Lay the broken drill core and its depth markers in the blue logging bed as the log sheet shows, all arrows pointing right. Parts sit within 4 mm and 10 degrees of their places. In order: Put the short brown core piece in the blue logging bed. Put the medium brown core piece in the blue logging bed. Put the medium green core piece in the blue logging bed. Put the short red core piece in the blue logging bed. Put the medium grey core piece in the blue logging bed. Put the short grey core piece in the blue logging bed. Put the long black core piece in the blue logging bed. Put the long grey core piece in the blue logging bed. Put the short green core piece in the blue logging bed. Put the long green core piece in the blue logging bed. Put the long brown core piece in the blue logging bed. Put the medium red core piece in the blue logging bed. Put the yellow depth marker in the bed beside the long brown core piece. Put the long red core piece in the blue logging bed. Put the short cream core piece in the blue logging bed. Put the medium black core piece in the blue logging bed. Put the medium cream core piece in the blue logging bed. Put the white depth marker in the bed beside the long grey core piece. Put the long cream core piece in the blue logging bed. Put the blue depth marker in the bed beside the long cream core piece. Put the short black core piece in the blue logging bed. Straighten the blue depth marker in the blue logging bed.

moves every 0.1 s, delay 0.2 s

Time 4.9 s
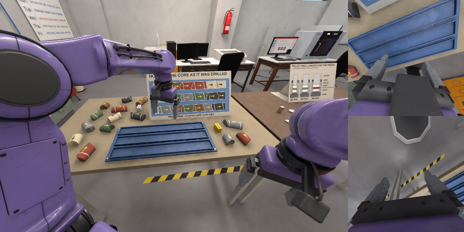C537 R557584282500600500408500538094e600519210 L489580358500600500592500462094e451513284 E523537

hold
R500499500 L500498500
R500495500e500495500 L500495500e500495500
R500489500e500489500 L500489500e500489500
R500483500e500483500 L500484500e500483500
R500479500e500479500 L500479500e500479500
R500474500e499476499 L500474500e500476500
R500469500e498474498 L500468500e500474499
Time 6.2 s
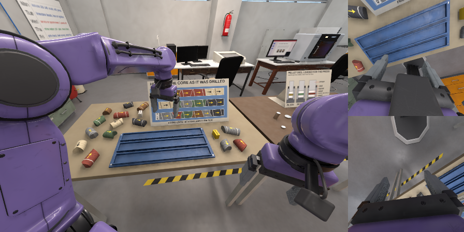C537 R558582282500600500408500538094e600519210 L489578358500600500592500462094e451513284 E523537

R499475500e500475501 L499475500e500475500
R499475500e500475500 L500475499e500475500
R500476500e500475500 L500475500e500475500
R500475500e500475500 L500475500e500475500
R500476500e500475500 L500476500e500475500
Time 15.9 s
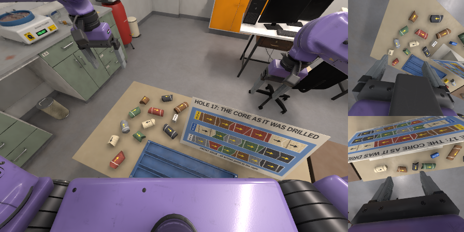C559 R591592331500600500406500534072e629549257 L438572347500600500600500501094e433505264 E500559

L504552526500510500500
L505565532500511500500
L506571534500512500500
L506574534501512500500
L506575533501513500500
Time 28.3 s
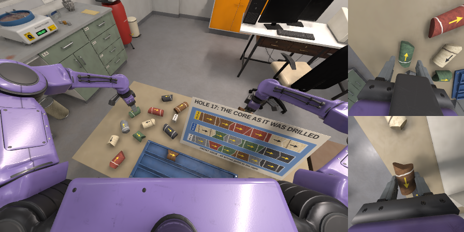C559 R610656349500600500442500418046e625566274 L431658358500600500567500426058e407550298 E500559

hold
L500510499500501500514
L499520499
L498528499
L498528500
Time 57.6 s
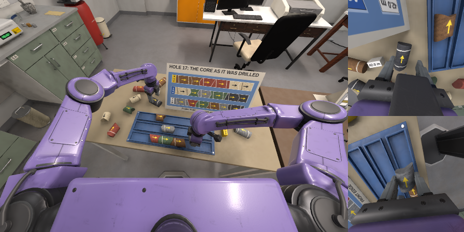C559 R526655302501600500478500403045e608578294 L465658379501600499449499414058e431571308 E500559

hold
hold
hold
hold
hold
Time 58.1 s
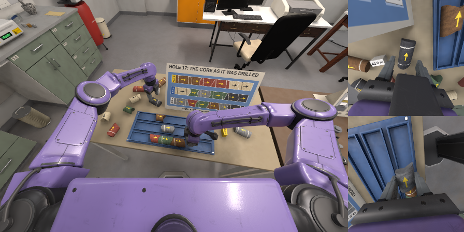C559 R523656303500600500486500401045e604579297 L463658382500600500448500415058e434575309 E500559

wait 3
R499510499 L500509500500500499514
R499520498 L501519500
R498527498 L501528499
R497525499 L501528500
R497521500e496515500 L501523500
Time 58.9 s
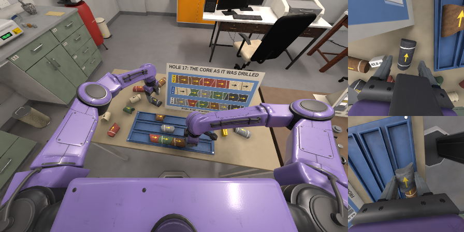C559 R523659303500600500486500401045e604580298 L464661382501600500448500415072e435577309 E500559

R498517499 L501516500
R500511500 L501509499
R500506500 L500505499
hold
hold
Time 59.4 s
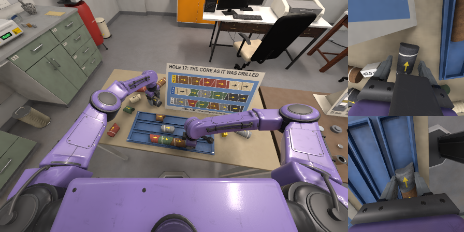C559 R522668302500600500486500401045e601586298 L464671382501600500448500415072e439584308 E500559

hold
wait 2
R500501500500500500515 L499499500500501500462
R500501500500500500513
hold
L500500500
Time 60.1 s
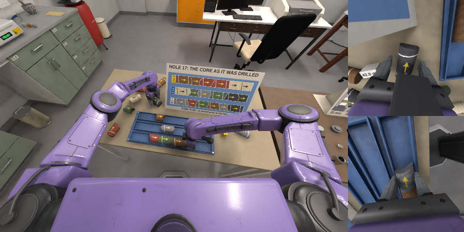C559 R522669303500600500486500401051e601586298 L464671382501600500448501415060e439584308 E500559

R500496500 L500495500
R500488500 L500487500
R500479500 L500475501
R500472499 L499466500
R503471499e507485498 L501463495500499500500
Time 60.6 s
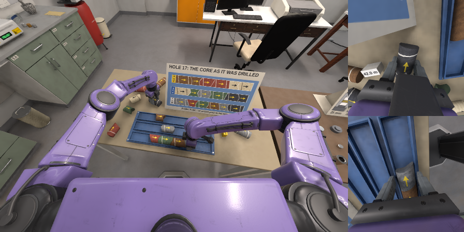C559 R523667302500600500486500401058e602586298 L464669382501600500447501415046e438583308 E500559

R508475500500501500500 L502467487
R519481504500502500500 L505474472500497500500
R533486508500504500500 L509481453499495500500e464459492
R544489510500506500500 L515486437499494500500
R550492510500507500500 L520488429499493500500
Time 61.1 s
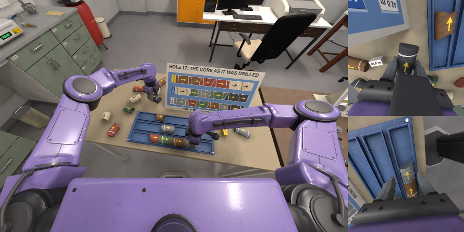C559 R527656303500600500484500401058e606579296 L465656377501600501449501414046e430569308 E500559

R552493511500507500500e536495458 L525490427499493500500
R553495512500507500500e532499456 L529492428499493500500
R552497513500507499500 L534494431499493500500
R552499512500507499500 L538495434499493500500e518474495
R551499512500507499500 L544496437499493500500e528479497
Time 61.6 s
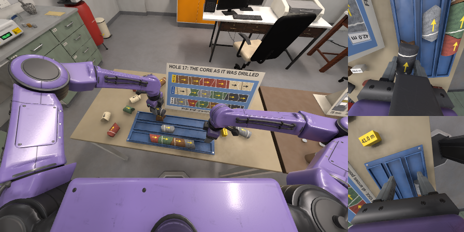C559 R549652309499600500474500403058e622576280 L475651347501600501458501409046e420550303 E500559

R552500512500507499500 L548498441499493500500
R552502512500507500500 L554499445499493500500
R552503513500507500500 L558500450499493500500
R552505512500507500500 L562502455500493500500e557496497
R551506512500506499500 L564503460500493499500
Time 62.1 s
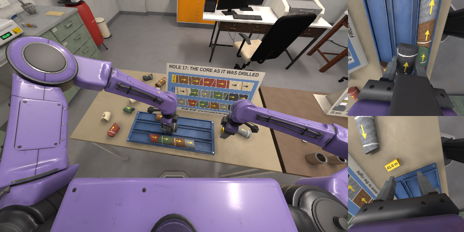C559 R569652315500600500465500406058e631575262 L494650323500600500468500405046e434540302 E500559

R551507512500507499500 L567505465500492499500
R551508512500507499500 L569506470500493499500e556518493
R549508512500507499500 L567506475500493500500e546530497
R543509510500505500500 L561505481500494499500e534538501
R533507508500504500500 L548504487500495499500e524536502
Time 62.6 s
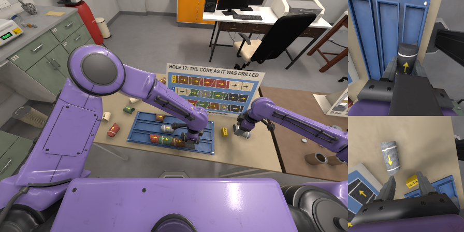C559 R594656321500600500454500411058e634575252 L526653304500600500480500402046e460542300 E500559

R522505505501503500500 L532503493e516526501
R512502503501502499500 L518502496500498499500e510516500
R505501501 L507500499
hold
L500498501
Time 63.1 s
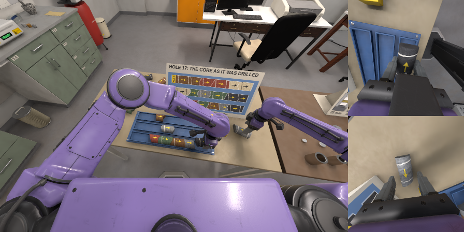C559 R607658324500600500449500414058e634575250 L543655300500600500486500401046e471555300 E500559

hold
hold
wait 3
R500509500500501500514 L498510501e500511503
R500519501 L497521501501501501500e500522505
R500527501 L496528501e497530507
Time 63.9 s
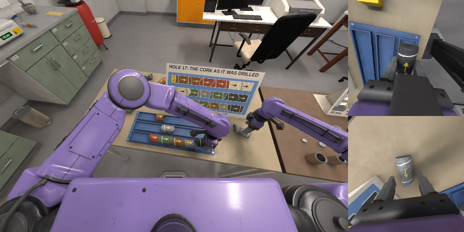C559 R607658324500600500449500414058e634575250 L543655300501600500486500401046e471556300 E500559

R500527502 L496526501e494530507
R500523501500500500500 L497522500e495525505
R499517500 L498517499e496519503
R499509499 L499511499e497515502
R499504499500500500500 Le495511503
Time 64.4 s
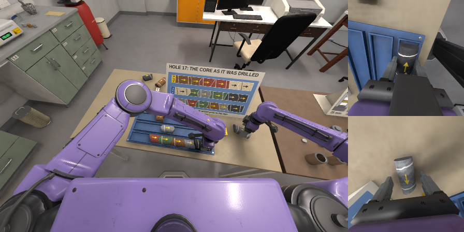C559 R607669325500600500449500414072e633576254 L542666300500600500485500401046e470567302 E500559

L500501500
hold
hold
hold
hold
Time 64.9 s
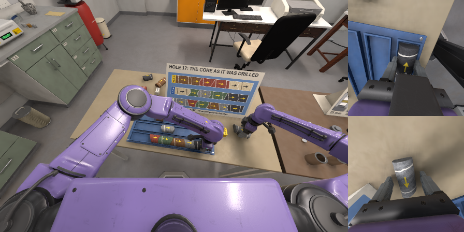C559 R607671325500600500448500414072e633577256 L542669300500600500485500401046e469572303 E500559

R500499500500500500462 L499501500500500500514
L499501500500500500512
hold
hold
R500495500 L500496499
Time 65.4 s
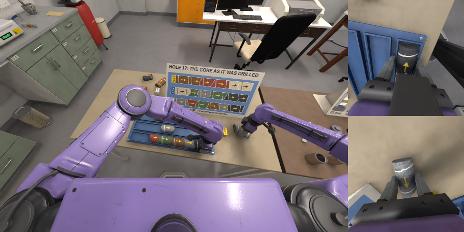C559 R607671325500600500449500414046e633577256 L542669300500600501485501401058e469572303 E500559

R500487500 L500488499e494501503
R500475500 L500479499e491497503
R500466500 L500472499e490493504
R494463500500497500500 L496471502
R487468499500492500500 L489475505
R470475498500481500500 L476481513500501500500
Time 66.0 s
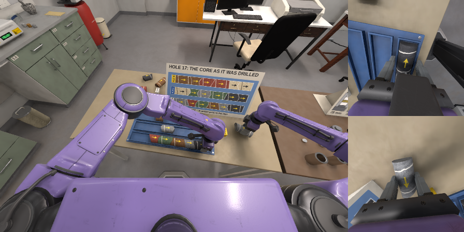C559 R607664325500600500448500414046e633575252 L542663300500600501485501401058e466571304 E500559

R450482498500468500500 L461486520499503500500
R432487497500457500500 L448490528499504500500
R423490496500452500500 L441493532500504500500
R421492495500450500500e487501541 L438494533500504500500
R421493494500449500500e483503546 L438495532500504501500
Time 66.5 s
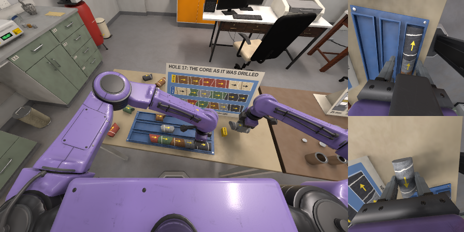C559 R591654324500600500480500402046e633574255 L530654306500600500483500402058e453563307 E500559

R422494495500449500500e477505551 L439496532500504501500
R422494495500449501500 L439497533500504501500e446500495
R421495495500449501500 L438499533500504501500e445501491
R421496495500449501500 L438499533500504501500e448503488
R420497495500449500500 L438500532500504501500e452505486
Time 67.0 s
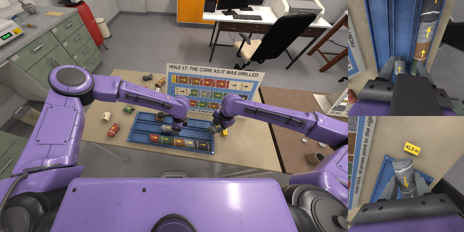C559 R557652321501600500556500417046e624576276 L503653321501600501477501403058e428560308 E500559

R422498495500450500500 L439500533500504501500
R421499495500450501500 L439502532500504500500
R422499495500450501500e436509538 L439502533500504500500
R421500495500449501500e434514531 L439503532500504500500
R421501495501449501500e431517524 L439504533500504501500
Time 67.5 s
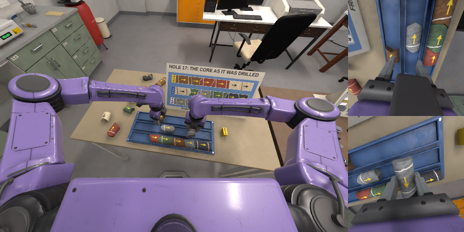C559 R522651318501600499598499482046e602578299 L475652335500600500470500405058e407562301 E500559

R421503495500449501500e428518517 L440505532500504501500
R422503496500450501500e427517510 L440506532500503501500
R422504496500450501500e426519502 L440506532500503500500
R422505495501450501500e426518495 L440507533501504500500
R426505495501452502500e429516489 L443507531501504500500
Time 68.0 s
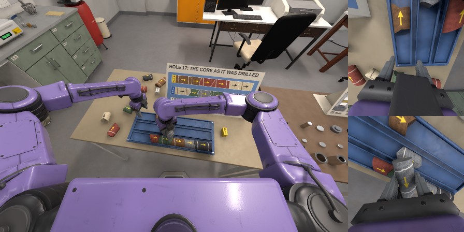C559 R487652316501600499582500557046e570585309 L448654349500600500464500407058e395566293 E500559

R434505496501458501500e436513484 L450507527501503501500
R449504498500467501500 L461506521500502501500
R466503498500477501500 L474504514500502501500
R481501500500487501500 L486501508
L495500504
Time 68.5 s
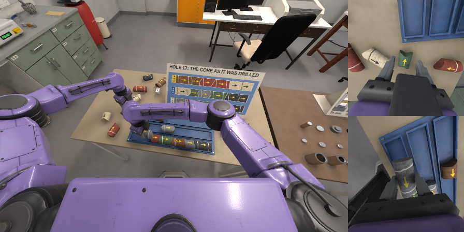C559 R457655313501600500526500597046e539592304 L424658362500600500460500408058e392571291 E500559

hold
R501499500
R501499500500500500500
hold
hold
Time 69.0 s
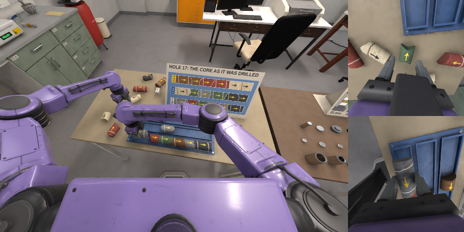C559 R451656313500600500515500599046e534592302 L420658364500600500459500409058e392572292 E500559

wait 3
R501510499 L500509499500500500514
R502520498501499501500 L500519498
R503527498e502515496 L500528498500499500500e502515502
R504525499e502516496 L501527499
R503521500 L501523499
R502517499 L500516499501500500500
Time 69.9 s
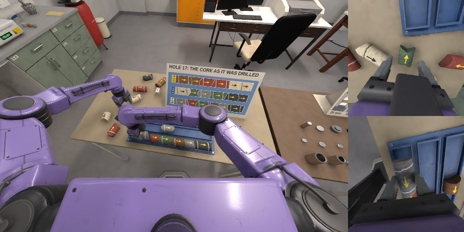C559 R452660313500600500514500599046e534595301 L420662364500600500459500409072e393574292 E500559

R501511499 L501509499
R500506499 L500504500
R500501500
L500500500
hold
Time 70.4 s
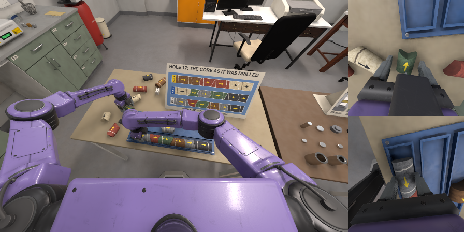C559 R453669313500600500513500599046e534599300 L420671364500600500459500409072e394578293 E500559

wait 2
Re499495502
Re497488504 L500500500
Re495477507
Re494472507
hold
